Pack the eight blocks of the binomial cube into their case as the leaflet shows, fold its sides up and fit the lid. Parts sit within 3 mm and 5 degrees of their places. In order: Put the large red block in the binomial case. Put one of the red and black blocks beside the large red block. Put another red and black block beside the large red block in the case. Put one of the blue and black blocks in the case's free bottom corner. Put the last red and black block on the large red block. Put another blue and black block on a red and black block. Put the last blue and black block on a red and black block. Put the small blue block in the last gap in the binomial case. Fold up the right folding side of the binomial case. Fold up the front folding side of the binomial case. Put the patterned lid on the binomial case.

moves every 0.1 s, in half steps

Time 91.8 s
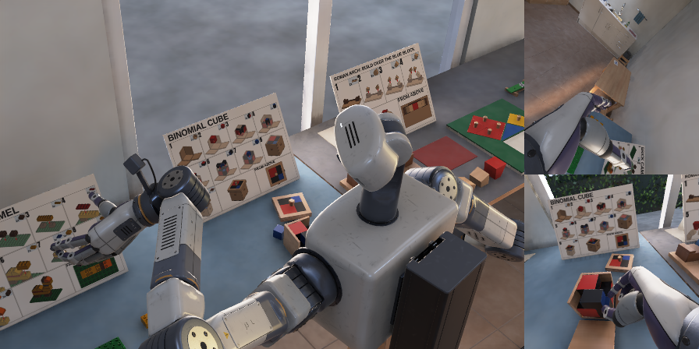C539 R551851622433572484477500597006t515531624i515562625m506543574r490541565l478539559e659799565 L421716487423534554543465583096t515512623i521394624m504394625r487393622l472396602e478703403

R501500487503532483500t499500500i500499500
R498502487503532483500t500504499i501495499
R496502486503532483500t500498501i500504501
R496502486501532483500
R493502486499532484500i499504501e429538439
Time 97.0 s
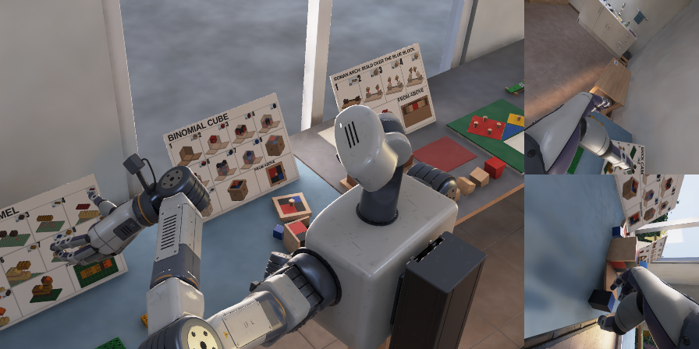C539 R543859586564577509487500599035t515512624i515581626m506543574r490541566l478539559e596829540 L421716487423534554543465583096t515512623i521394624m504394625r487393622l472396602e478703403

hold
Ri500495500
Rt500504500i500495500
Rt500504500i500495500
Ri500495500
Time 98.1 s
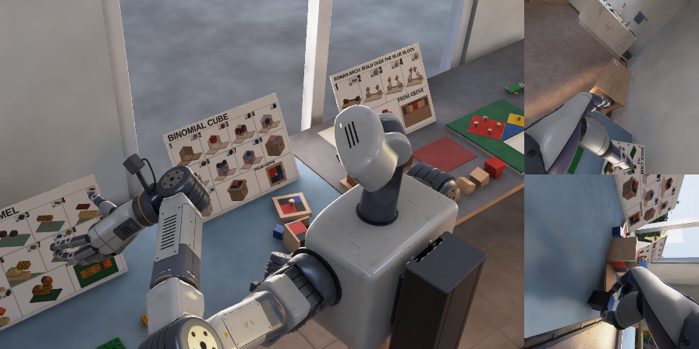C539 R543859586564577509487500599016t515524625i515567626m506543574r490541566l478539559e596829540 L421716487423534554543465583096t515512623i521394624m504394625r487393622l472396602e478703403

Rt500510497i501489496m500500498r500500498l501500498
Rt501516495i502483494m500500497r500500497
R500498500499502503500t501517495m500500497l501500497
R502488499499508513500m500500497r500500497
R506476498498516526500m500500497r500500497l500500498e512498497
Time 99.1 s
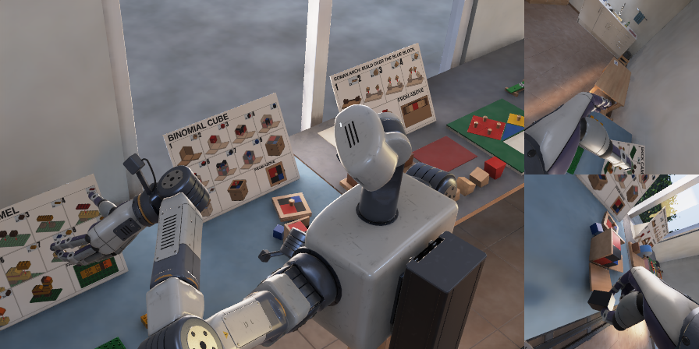C539 R546849587536593497508500600014t515525624i515565625m507543567r490540559l479540554e601828536 L421716487423534554543465583096t515512623i521394624m504394625r487393622l472396602e478703403

R523460516505522533500m500500497l500501498
R524464518507522532500m500501498r499501499
R524466522507522532500
R525468524508522531500
R525468524511524531500m500501499r500501499l500501499e531496496
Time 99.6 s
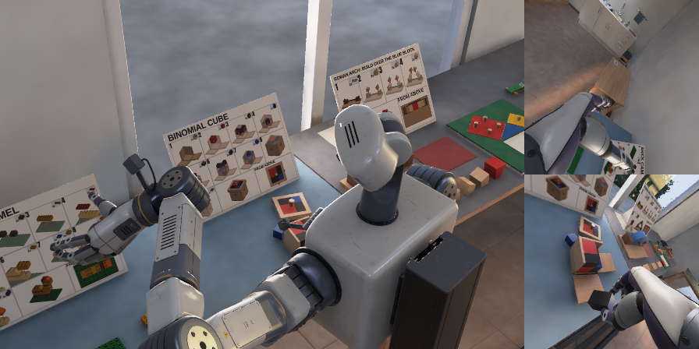C539 R551840592507600498527500596014t515525624i515565625m507544563r490542557l478541552e606827531 L421716487423534554543465583096t515512623i521394624m504394625r487393622l472396602e478703403

R525472527511524531500e533496500
R524476529512522533500e531494492
R524480532513522530500
R520484534514522529500
R517492537517522529500e542490501
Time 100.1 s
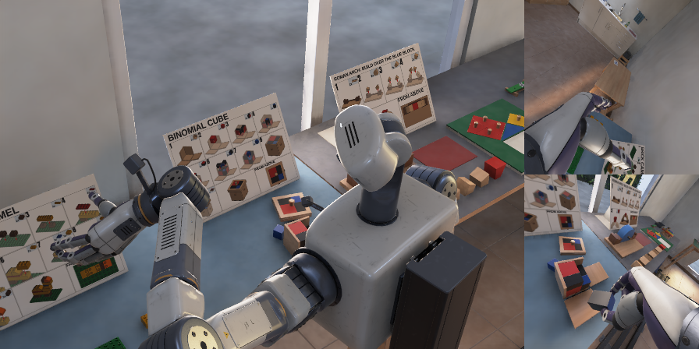C539 R556834600480598510546500589015t515525624i515565625m507545563r490542556l478542551e613826528 L421716487423534554543465583096t515512623i521394624m504394625r487393622l472396602e478703403

R513502537519522528500e561488524
R508512538519522528500e569488536
R502522535518522527500e561486534
R495530529520522527500e554486531
R492534524522522526500e546486530
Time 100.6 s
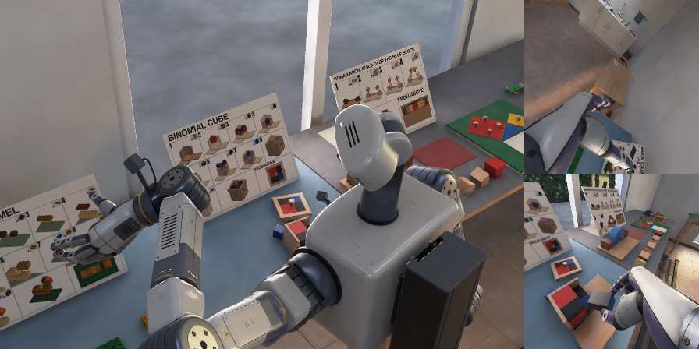C539 R557837610461587531562500578015t515525624i515565625m507545563r490542556l478542551e628822536 L421716487423534554543465583096t515512623i521394624m504394625r487393622l472396602e478703403

R489536519523522523500e529490519
R485538517523522523500e506496498
R484538513523522523500e494500487
R486536507524520522500e496504501
R489526505518514517500e497504509
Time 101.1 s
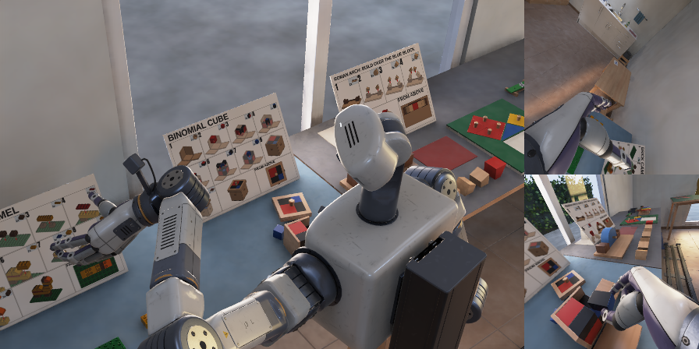C539 R553846615453569556576499565015t515525624i515565625m507545563r490542556l478542551e631821537 L421716487423534554543465583096t515512623i521394624m504394625r487393622l472396602e478703403

R492518506511508509500e494504506
R496508505
hold
hold
R498506501498502501500
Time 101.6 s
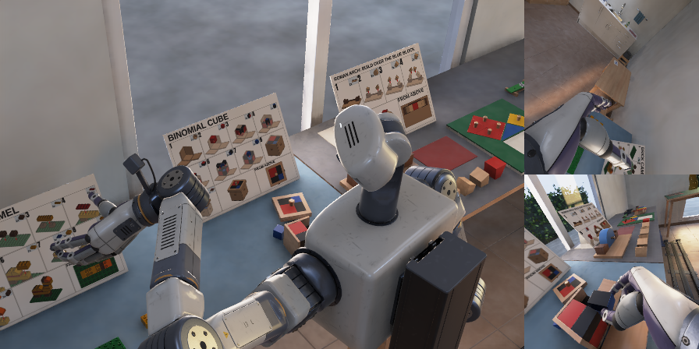C539 R552848616453564561578499562015t515525624i515565625m507545563r490542556l478542551e630822538 L421716487423534554543465583096t515512623i521394624m504394625r487393622l472396602e478703403

R498510504497502502500
R496514505498500504500
R496512505499500503500
R498512504499500503500
R498508504499500503500
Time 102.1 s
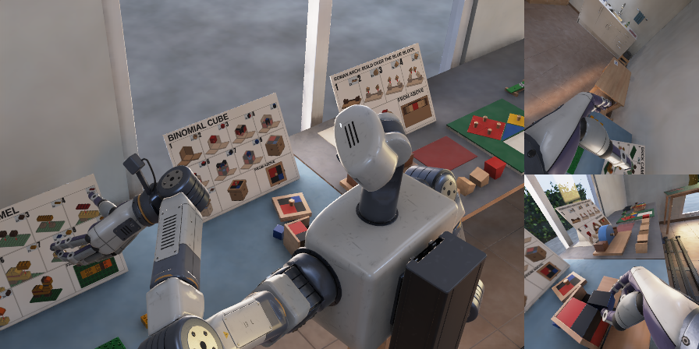C539 R551851617451564560579502561015t515525624i515565625m507545563r490542556l478542551e629822538 L421716487423534554543465583096t515512623i521394624m504394625r487393622l472396602e478703403

R498506501
R500502500
hold
hold
Rt500508498i501492498
R500502500t500501500i500499500
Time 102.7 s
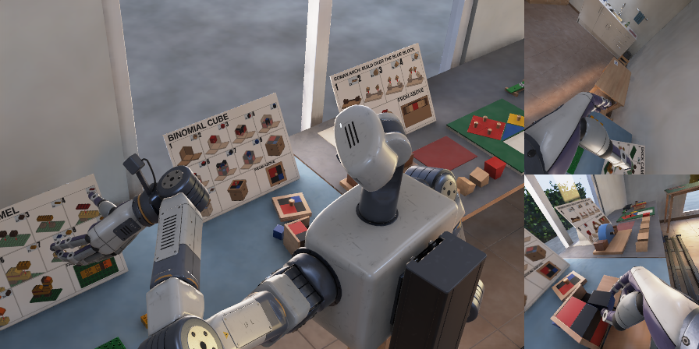C539 R551852617451563560579503561015t515525624i515565625m507545563r490542556l478542551e629822538 L421716487423534554543465583096t515512623i521394624m504394625r487393622l472396602e478703403

Rt500498500i500502500
R502502496t500496500i500504500
R506498494
R509496489t500498500
R513494484t501500500i500503500m500499505r500498503l500499501
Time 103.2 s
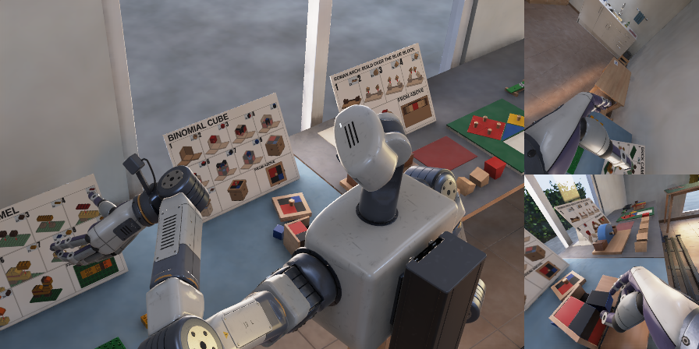C539 R552851616451563560579503561021t515521624i515569625m507545563r490542556l478542551e630822537 L421716487423534554543465583096t515512623i521394624m504394625r487393622l472396602e478703403

R514496481t500501500m500498507r500498506l501498505
R509498489m500499508r500498506l500498504
Ri500501500m499500506r500500503l501498504
R500500500m499500505r500500502l500499504
Rt500499500m500500502r500500502l501500504
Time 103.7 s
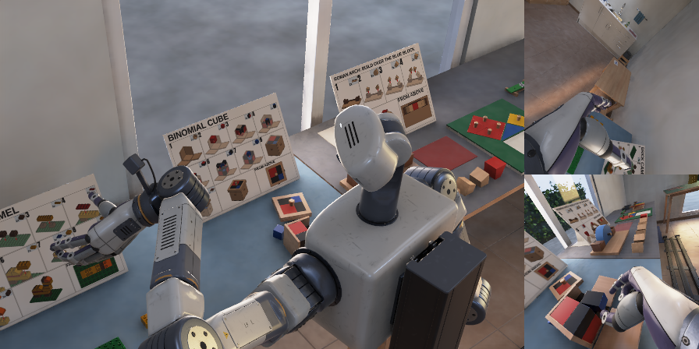C539 R554851614451563560579503561021t515522624i515572625m506543572r490540562l478539556e632821535 L421716487423534554543465583096t515512623i521394624m504394625r487393622l472396602e478703403

Rm500500502
R503500501496494498500t500510500i500489500r500500503e513494513
R507500503493482493500t501508499i501493499m500500501r500500502
R510500508491472489500t500503500i500497500r500500502
R511500509491468489500t500502500i500496500
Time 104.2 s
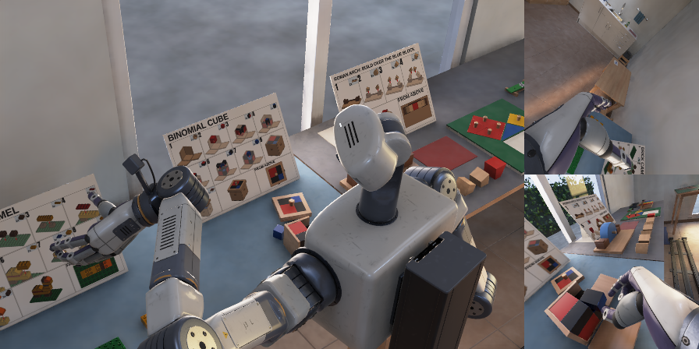C539 R555851614448568552572502569011t515529624i516565625m506543574r490540566l479539559e638818539 L421716487423534554543465583096t515512623i521394624m504394625r487393622l472396602e478703403

R509498511490468488500i499498501
R507498510491468487500i500497500e549470559
R505500511491468487500t500503500i500498500
R505502511493468486500t500507499i501491498m500500499r500500499
R503500512493466486500t501518494i503481493m500500497r500500497l500500498
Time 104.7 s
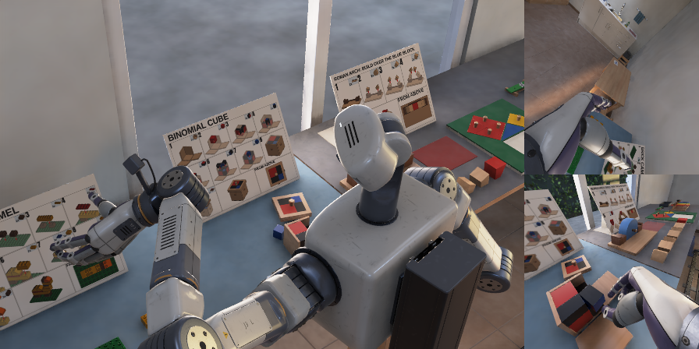C539 R556851616444577531550501587006t515532624i515561625m506543574r490540566l479539559e649811553 L421716487423534554543465583096t515512623i521394624m504394625r487393622l472396602e478703403

R502500513493466486500t500502499i500497499m500501500r499500500l500499500
R499500513495468484500t501507498i501494498m500500499r500500499l500500499
R496500512497468485500t500495502i499506502m500500502r500500502l500500501e520462571
R492500510497468485500t500504499i500497499m500500499r500501499l500501499
R491500508497468485500t499493503i498509503m500500502r500500501l500500501
